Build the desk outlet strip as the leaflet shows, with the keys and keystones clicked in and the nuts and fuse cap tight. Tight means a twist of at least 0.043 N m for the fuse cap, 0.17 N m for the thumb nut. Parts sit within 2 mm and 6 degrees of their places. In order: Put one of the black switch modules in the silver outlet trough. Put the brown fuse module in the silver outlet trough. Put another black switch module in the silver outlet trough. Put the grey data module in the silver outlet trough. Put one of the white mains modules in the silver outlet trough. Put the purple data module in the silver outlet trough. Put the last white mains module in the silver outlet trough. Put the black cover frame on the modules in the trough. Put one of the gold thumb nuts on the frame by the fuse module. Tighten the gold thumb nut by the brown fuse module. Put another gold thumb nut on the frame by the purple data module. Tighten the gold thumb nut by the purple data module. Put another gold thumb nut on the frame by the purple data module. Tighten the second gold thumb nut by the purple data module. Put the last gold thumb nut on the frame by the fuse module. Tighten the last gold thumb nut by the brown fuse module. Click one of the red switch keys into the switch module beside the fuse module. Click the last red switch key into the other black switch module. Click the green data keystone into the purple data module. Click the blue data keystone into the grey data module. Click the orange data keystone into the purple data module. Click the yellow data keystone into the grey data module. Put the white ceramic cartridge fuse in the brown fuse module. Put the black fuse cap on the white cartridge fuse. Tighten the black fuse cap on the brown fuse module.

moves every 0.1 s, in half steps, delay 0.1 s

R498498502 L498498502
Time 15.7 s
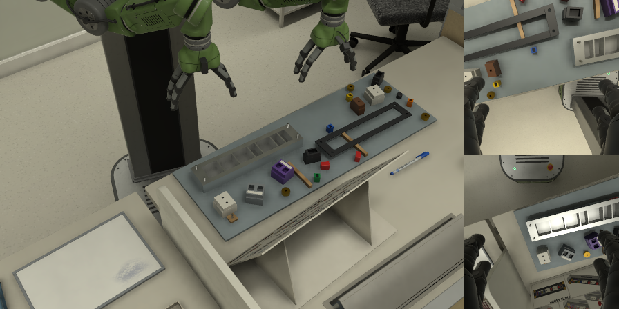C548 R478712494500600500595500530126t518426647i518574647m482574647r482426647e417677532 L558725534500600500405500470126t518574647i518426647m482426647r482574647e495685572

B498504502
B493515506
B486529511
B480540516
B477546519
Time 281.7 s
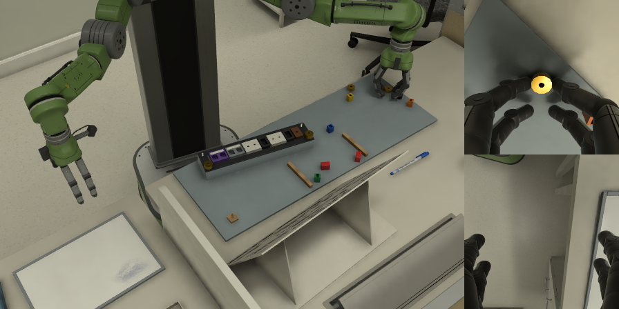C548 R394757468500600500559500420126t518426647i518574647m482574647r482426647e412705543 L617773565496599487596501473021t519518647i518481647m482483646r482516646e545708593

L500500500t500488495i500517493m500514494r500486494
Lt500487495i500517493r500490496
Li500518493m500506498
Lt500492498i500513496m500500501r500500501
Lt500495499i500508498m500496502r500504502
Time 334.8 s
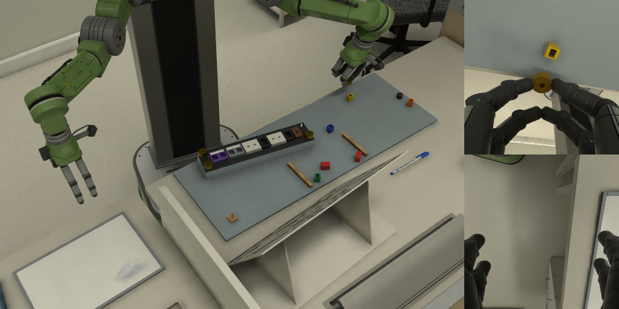C548 R394757468500600500559500420126t518426647i518574647m482574647r482426647e412702543 L578760566484597520423501436017t519517646i518484646m482494642r482506642e522698594

L419486412500538502500
L420494410500538502500
L418498410500538502500
L418498410500538502500
L418498410500534502500
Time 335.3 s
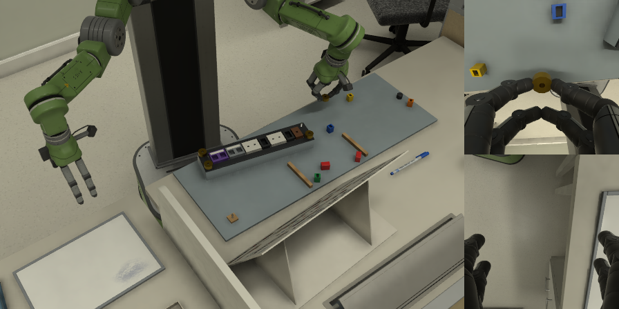C548 R394757468500600500560500420126t518426647i518574647m482574647r482426647e412702543 L558758543492596525406501465017t519517646i518484646m482494642r482506642e518698590

L421498413498530502500
L436502430497520503500
L456506451497512503500
L477506474
hold
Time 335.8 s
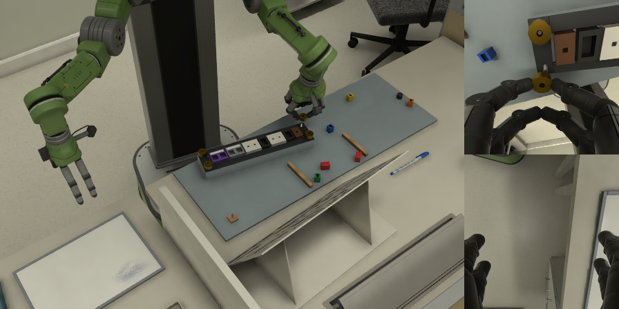C548 R394758468500600500560500420126t518426647i518574647m482574647r482426647e412702543 L544759528495596526402500480017t519517646i518484646m482494642r482506642e517697583

hold
hold
L500500502
L499504504498500500500
Re500498498 L501506504e499516506
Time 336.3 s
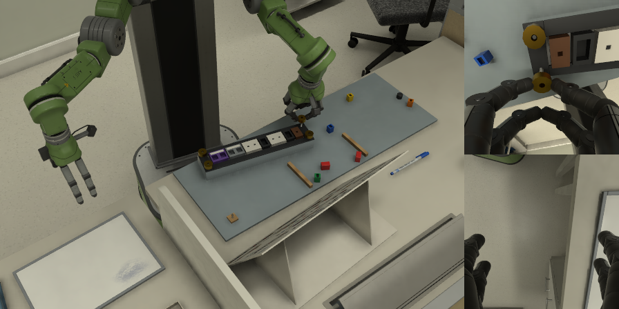C548 R394757468500600500559500420126t518426647i518574647m482574647r482426647e412702543 L544759527495597525402500480017t519517646i518484646m482494642r482506642e517697583

Re500496500 L501508504498500502500e499520504
L502508502
L502508502
L500510502
L500510502
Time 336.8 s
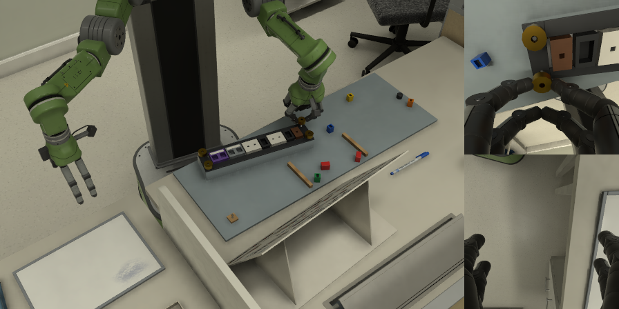C548 R394757468500600500559500420126t518426647i518574647m482574647r482426647e412702543 L544761528494597524402499480017t519517646i518484646m482494642r482506642e517701583

hold
L500502502
hold
hold
hold
L502500500500536498500
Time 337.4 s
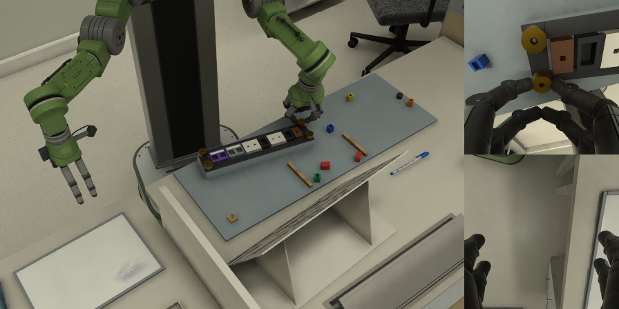C548 R394757468500600500560500420126t518426647i518574647m482574647r482426647e412702543 L544762528494597524402499480017t519516646i518483646m482494642r482506642e517701584

L506500499503574497500
L511498498502602498500
L511500496500616500500
L510500492500624500500
L508500490500626500500
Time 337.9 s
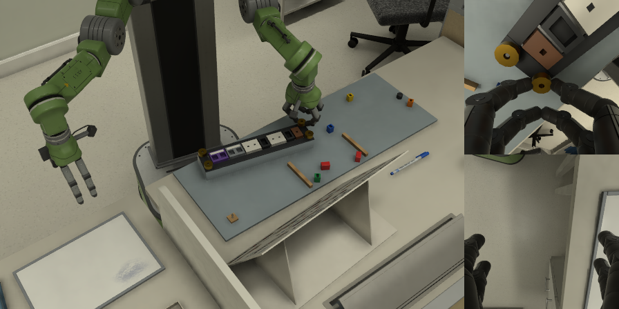C548 R394757468500600500560500420126t518426647i518574647m482574647r482426647e412702543 L547762527516597520421500561017t518516646i518483646m482494642r482506642e514710587

L507500489500628500500t500490496i500516494m500504498r500496499
L503500488500624500500t500492497i500512496m500503499r500497499
L501500488500612500500t500497499i500504499m500501500r500499500
L498500491500586500500t500501500i500499500m500499500r500500499
L498500502500508500500t500501500m500499500r500501500
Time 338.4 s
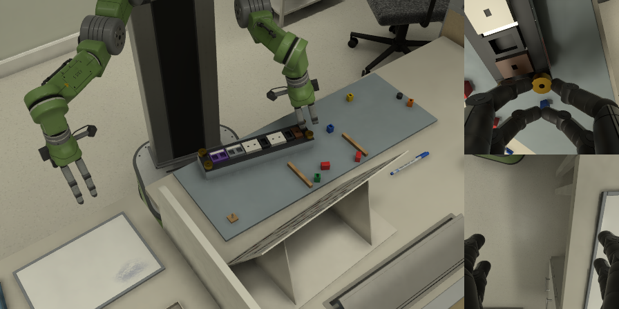C548 R394757468500600500559500420126t518426647i518574647m482574647r482426647e412702543 L549762523526597498508500600019t518517646i518482647m482493643r482507643e511719596

L498500510500428500500t500501500i500498500m500498500r500502500
L497500514500384500500t500501500m500498500r500502500
L495498513500376498500t500501500e512470456
L493498513500374498500e516472458
Re500504500 L491498512498374500500e510482474
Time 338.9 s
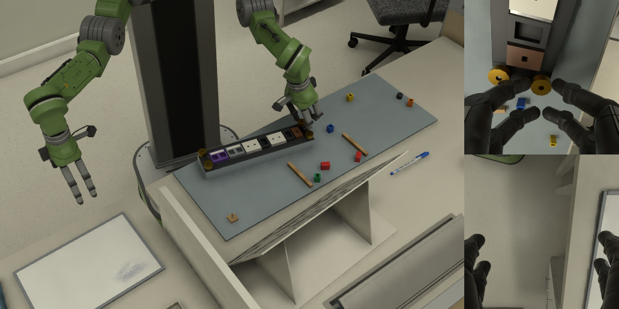C548 R394757468500600500559500420126t518426647i518574647m482574647r482426647e412702543 L548762526521596517437500578023t518519646i518480647m482491643r482509643e513714590

L488498510498374500500i500501500m500495502r500505502
L486500507500374500500t500498500i500503500m500494504r500506504
L487496503500374500500i500504499m500496503r500505503
L487498501500390500500t500494498i500510497m500505499r500496499
L498498502500472500500t500490496i500516494m500514494r500487495
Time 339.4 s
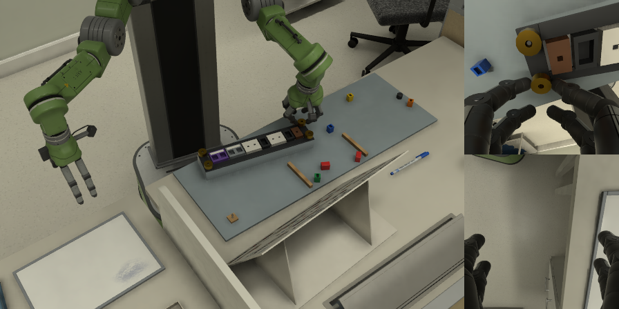C548 R394757468500600500560500420126t518426647i518574647m482574647r482426647e412702543 L543762527493596525404501471020t518517646i518481647m482487646r482514646e517702582

L508500502498564500500t500487495i500520492m500517492r500483493
L512500501498614500500t500488495m500512494
L513498499500626500500t500486495i500519492m500510496r500490496
L511498496502626500500t500487495m500509496
L510500492500628500500t500488496i500518493m500508497r500492497
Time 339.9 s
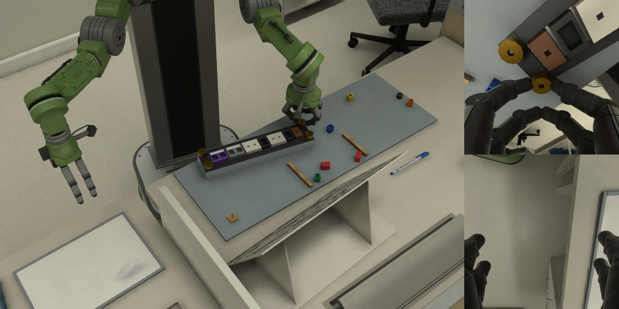C548 R394757468500600500560500420126t518426647i518574647m482574647r482426647e412702543 L546763527511597524409500541017t518516646i518483646m482495643r482506643e515707585

L508500490500626500500t500490496i500516494m500507497r500493497
L507498489500626500500t500493497i500511496m500504498r500496498
L503500488500626500500t500497499i500504499m500502499r500498499
L501500488500612500500t500500499i500499500m500499500r500501500
L498500498500530500500t500501500i500499500r500501500e498518508
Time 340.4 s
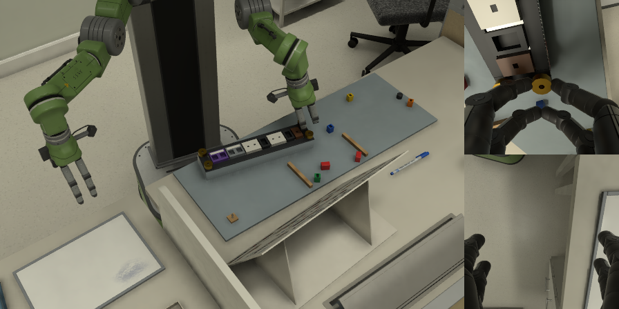C548 R394757468500600500560500420126t518426647i518574647m482574647r482426647e412702543 L549763524526597501496500600018t518517646i518482646m482494643r482507643e512718594

L498500510500438500500t500501500i500498500m500498500r500502500
L497500514500386500500t500502500i500498500r500502500
L495498513500374498500
L493498513500372498500m500499500
L491498512498374500500m500495501r500505501
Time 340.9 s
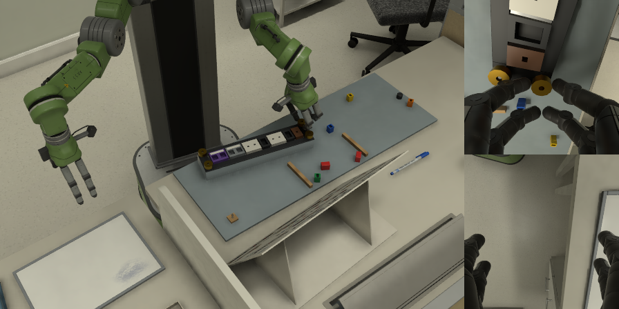C548 R394758468500600500560500420126t518426647i518574647m482574647r482426647e412702543 L548763526520596517437500578024t518519646i518480647m482492643r482509644e513715589

L488498510498374500500i500501500m500492502r500507502e517456471
L486498507498374500500t500499501i500503500m500494503r500505503
L487498503498374500500t500496501i500505500
L487500501500390500500t500501500i500502499m500498501r500502501
L498498502500472500500t500497498i500507497m500505498r500495498
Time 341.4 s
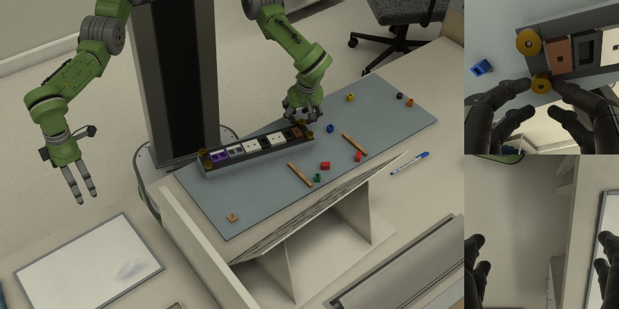C548 R394757468500600500560500420126t518426647i518574647m482574647r482426647e412702543 L543763527493597525404501471021t518518647i518481647m482485646r482516647e517701583

Re500498500 L507498504500564500500t500492496i500514494m500512495r500488495e493524503
L512500503500616500500t500487495i500521492m500518492r500481492
L513500499500624500500i500518493m500514494r500485494
L511498496500624500500t500488496i500519493m500510496
L510500494500626500500
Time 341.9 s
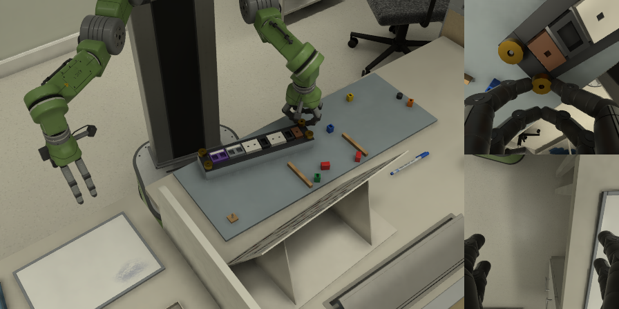C548 R394757468500600500560500420126t518426647i518574647m482574647r482426647e412702543 L546763527511597523409500541017t518516645i518483646m482494642r482506643e515707585

L508500490500628500500
L507500489500628500500t500492497i500515495m500507497r500493497
L503500488500628500500t500497499i500505499m500502499r500497499
L501500488500618500500t500500499i500499500m500499500r500501500
L500500492500576498500t500501500i500499500m500499500r500501500
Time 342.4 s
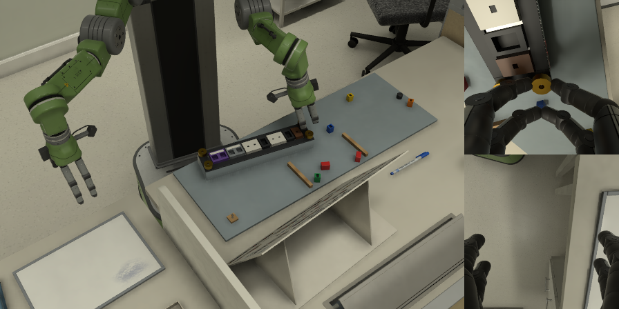C548 R394757468500600500559500420126t518426647i518574647m482574647r482426647e412702543 L549763523526597498506500600019t518517646i518482647m482493643r482506643e511720596

L498500498500532498500t500502500i500498500m500498500r500502500
Lt500501500
hold
L500500502500492500500i500498500
L499500506500462502500
